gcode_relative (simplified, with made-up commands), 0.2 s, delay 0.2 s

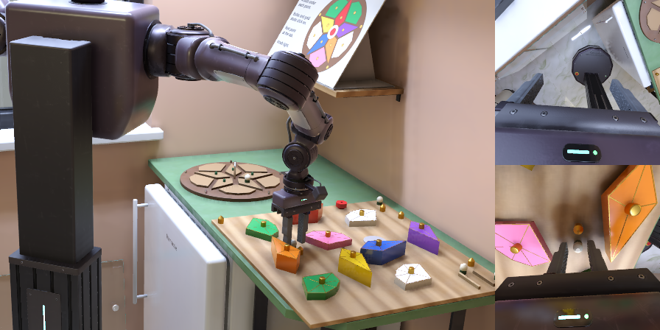R 155 -466 36, 0 -1 -100, -77 63 0, 31. L 358 216 415, 0 0 -100, 0 -100 0, 110. Base. Camera -1447 -763 755, 92 24 -32, 27 -96 5

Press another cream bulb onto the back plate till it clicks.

T1 G91 G1 X0.0 Y-0.2 Z-2.4 A0.0 B0.0 C0.0 S0.3
T2 G91 G1 X-0.5 Y0.1 Z0.1
